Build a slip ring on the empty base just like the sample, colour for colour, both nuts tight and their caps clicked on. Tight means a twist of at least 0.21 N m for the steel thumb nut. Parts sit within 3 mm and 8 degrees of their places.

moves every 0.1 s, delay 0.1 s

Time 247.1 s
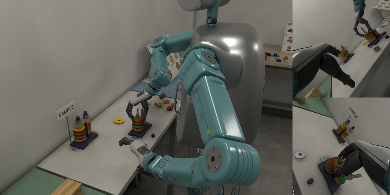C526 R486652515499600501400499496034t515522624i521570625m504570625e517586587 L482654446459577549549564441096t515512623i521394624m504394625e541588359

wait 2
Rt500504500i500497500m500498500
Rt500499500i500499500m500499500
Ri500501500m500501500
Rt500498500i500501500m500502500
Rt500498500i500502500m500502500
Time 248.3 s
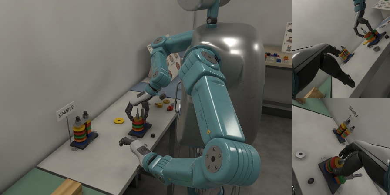C526 R487652515499600501400499496045t515517624i521577625m504577625e517587587 L482654446459577549549564441096t515512623i521394624m504394625e541588359

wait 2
R500499500
R500497499e507510501 L500501500
R499493499e515516502 Le499499501
R500490500e518515502 Le499498502
R500487500e518509500 Le499497503
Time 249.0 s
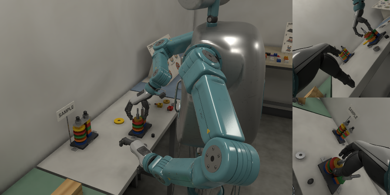C526 R486650515499600501400499496048t515516624i521578626m504579625e520590588 L482654446459577549549564441096t515512623i521394624m504394625e540588359

R500485500e518506499 Le499496504
R500482500e518502498 Le499495505
R500481500e518499497 Le499495506
R500480500e517497496 Le499494506
R500479500e516496495 Le499494506
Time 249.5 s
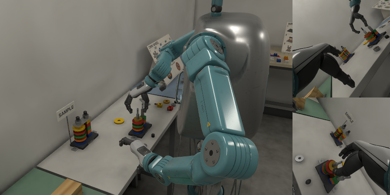C526 R486642515499600501400499496048t515516624i521578626m504579625e529592587 L482654446459576549549564441096t515512623i521394624m504394625e540586362

R500479500e516496495 Le499494507
R500480500e515495494 Le498493507
R500481500e515494493 Le498493507
R500482500e514495493 Le499493507
R500485500e514497493 Le499494507
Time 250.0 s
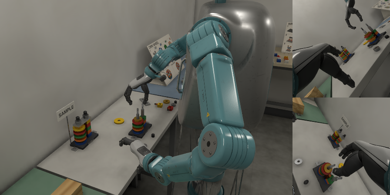C526 R486630515499600501400499496048t515516624i521578626m504579625e537590584 L482654446459576550549564441096t515512623i521394624m504394625e539583365

R500488500e513500492 L500500500e499495505
R500490500e512503492 L500499500e499496504
R500493500e511506492
Re510508492
hold
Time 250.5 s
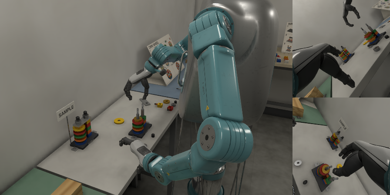C526 R486625515499600501400499496048t515516624i521578626m504579625e544590580 L482654446459577549549564441096t515512623i521394624m504394625e539580368

hold
hold
R503500505500501500500
R506502510500503500500m500499500
R509503518500504500500
R512504524500505500500t500501500i500499500m500501500
